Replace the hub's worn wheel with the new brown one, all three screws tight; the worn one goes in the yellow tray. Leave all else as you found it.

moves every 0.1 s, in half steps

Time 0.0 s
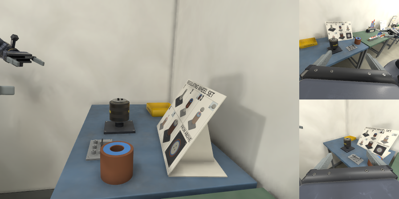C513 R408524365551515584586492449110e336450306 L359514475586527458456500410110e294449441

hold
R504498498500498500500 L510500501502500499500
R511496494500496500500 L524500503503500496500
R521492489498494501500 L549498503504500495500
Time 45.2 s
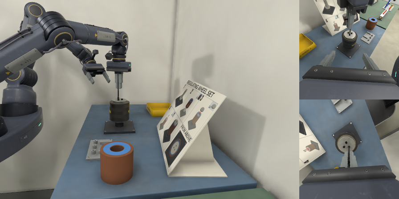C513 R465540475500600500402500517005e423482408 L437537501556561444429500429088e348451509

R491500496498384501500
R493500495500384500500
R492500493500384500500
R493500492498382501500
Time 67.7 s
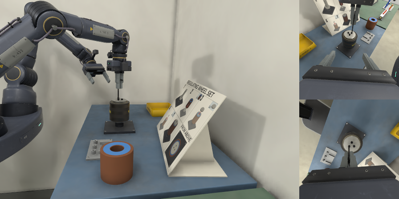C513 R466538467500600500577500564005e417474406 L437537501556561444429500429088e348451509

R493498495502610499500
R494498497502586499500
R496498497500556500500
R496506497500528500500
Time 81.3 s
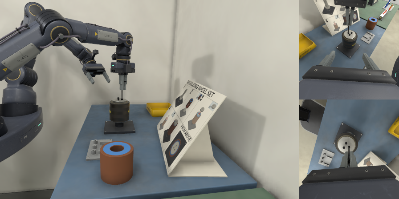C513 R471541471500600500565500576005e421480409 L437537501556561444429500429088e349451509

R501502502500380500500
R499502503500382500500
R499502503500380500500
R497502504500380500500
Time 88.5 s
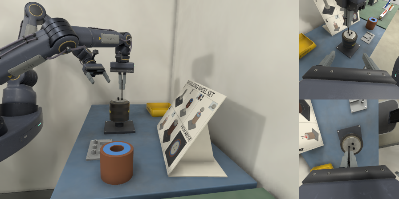C513 R469540474500600500401500485005e427487407 L437537501556561444429500429088e349451509

R492500493500384500500e511512492
R493500492500384500500e511512492
R495500491500382500500e510512490
R495500491499386498500e509510491
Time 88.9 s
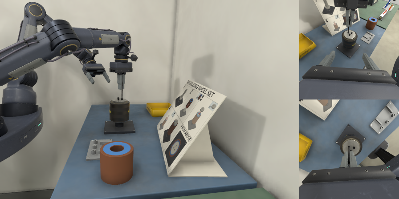C513 R468540473500600500449500414005e429489405 L437537501556561444429500429088e349451509

R497500490499384498500e509510491
R499500489500382500500e510510493
R500500491500384500500e510512493
R501500490500392500500
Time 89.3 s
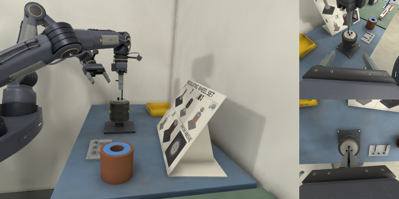C513 R468540471500600500534500406005e431491402 L437537501556561444429500429088e349451509

R501500493499432498500
hold
hold
hold
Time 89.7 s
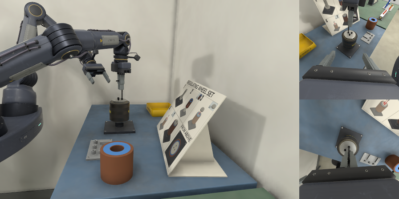C513 R468540471500600500560500420005e431491402 L437537501556561444429500429088e349451509

R499492498500506500500
R499486498500518500500
R497486499500556500500
R495494503500592500500
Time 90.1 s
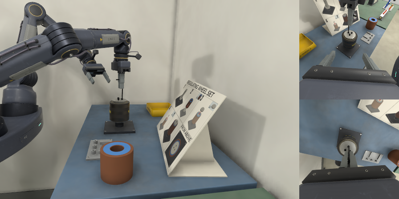C513 R468539471500600500550500414005e430490403 L437537501556561444429500429088e349451509

R497498506500610500500
R498498505500612500500e495498512
R498496505500612500500
R499498503500612500500
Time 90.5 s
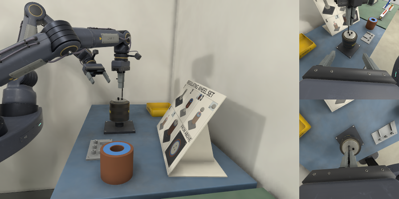C513 R468539473500600500462500408005e429488405 L437537501556561444429500429088e349451509

R501498502500614500500
R504498503500614500500
R505498502500614500500e497500511
R504498498500610500500
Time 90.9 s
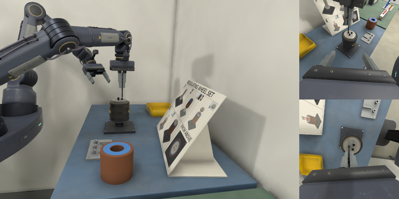C513 R469538473500600500409500459005e427487407 L437537501556561444429500429088e349451509

R504498495500614500500
R504498498500614500500
R503498496500612500500
R503498494500612500500e496498505
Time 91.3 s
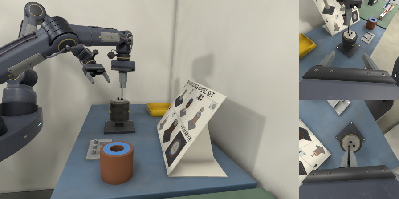C513 R470539473500600500414500552005e425485409 L437537501556561444429500429088e349451509

R503498494500610500500
R502500492500614500500
R500498491500612500500
R499498489500612500500
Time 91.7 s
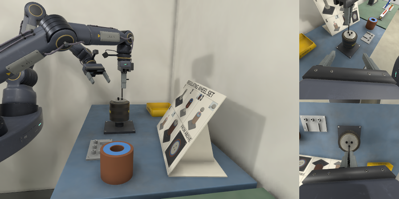C513 R471539472499600500481500598005e424484409 L437537501556561444429500429088e349451509

R497498490500614500500e495492498
R496498493500610500500e496494497
R496498493500614500500
R493498492499614498500
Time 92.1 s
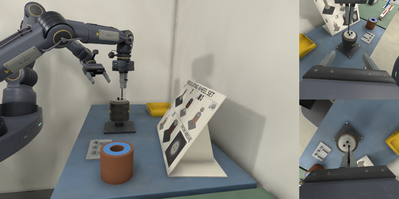C513 R471539471499600500553500585005e422481409 L437537501556561444429500429088e349451509

R492498493500614500500
R493498495502608499500
R494498497500586500500
R496500497500556500500
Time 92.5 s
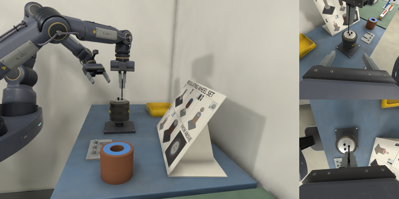C513 R470538470500600500599500513005e419478410 L437537501556561444429500429088e349451509

R496506497500528500500
R496512497
R498508496500492500500
R501502497500474500500e511510494
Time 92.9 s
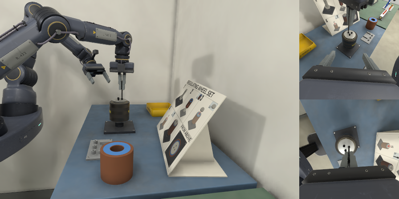C513 R469540470500600500600500503005e419478410 L437537501556561444429500429088e349451509

R504500498500438500500
R504500498500404500500
R504500500500388500500
R503500501500384500500
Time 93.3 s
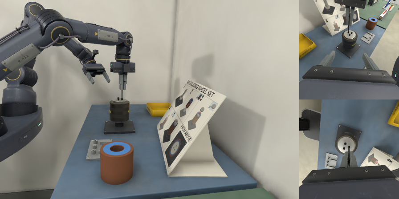C513 R470540471500600500578500562005e422480409 L437537501556561444429500429088e349451509

R503500501500386500500
R501500502500386500500
R499500503500384500500e515520499
R497500504500384500500
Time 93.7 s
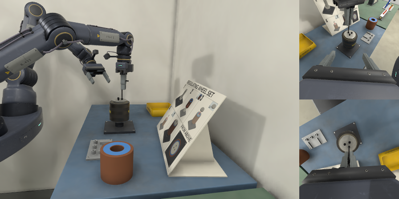C513 R471540472500600500502500600005e424483409 L437537501556561444429500429088e349451509

R497500504500384500500
R496500502500386500500
R494500501500386500500
R494500501500386500500
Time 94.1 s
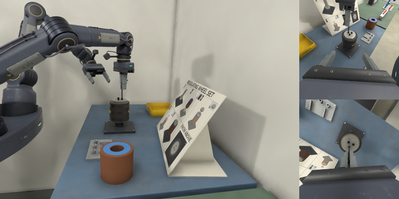C513 R471540473500600500432500574005e426486409 L437537501556561444429500429088e349451509

R493500499500384500500e511514494
R492500498500384500500
R492500498500384500500
R493500495500384500500
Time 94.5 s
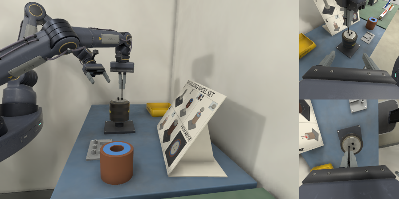C513 R469540474500600500401500485005e427487407 L437537501556561444429500429088e349451509

R493500495500382500500
R493500492500384500500
R495500491500386500500e511512487
R495500491500386500500e511514487
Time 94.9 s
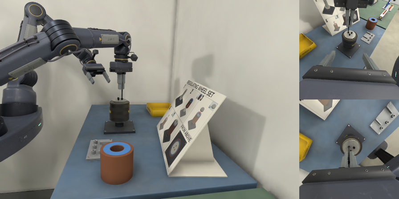C513 R468540473500600500441500420005e429489405 L437537501556561444429500429088e349451509

R497500490500386500500e510512490
R499500489499386498500e509510491
R500500491500386500500e507510492
R501500490500394500500e508512493
